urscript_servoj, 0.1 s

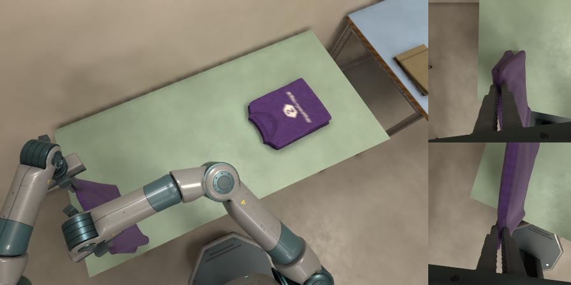R joints 118 -16 -76 73 -63 89 -98, 410 299 383, -6 23 -97, 22 -95 -24, 8. L joints 133 35 -120 78 -66 105 47, 629 350 385, -5 23 -97, 22 -95 -24, 8. Torso joints 634. Base. Camera 298 -48 1234, 32 -10 -94, -40 -92 -3
servoj([2.0667, -0.2824, -1.3185, 1.2720, -1.1045, 1.5577, -1.7074]) # right
rq_move(239) # right
servoj([2.3255, 0.6051, -2.0914, 1.3623, -1.1456, 1.8380, 0.8248]) # left
rq_move(240) # left
set_torso([0.634])
set_base([0.000, 0.000, 0.0000])

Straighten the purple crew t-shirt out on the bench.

servoj([2.0738, -0.2964, -1.2929, 1.2431, -1.0973, 1.5685, -1.7607]) # right
rq_move(241) # right
servoj([2.3507, 0.6217, -2.1054, 1.3567, -1.1500, 1.8722, 0.8471]) # left
rq_move(246) # left
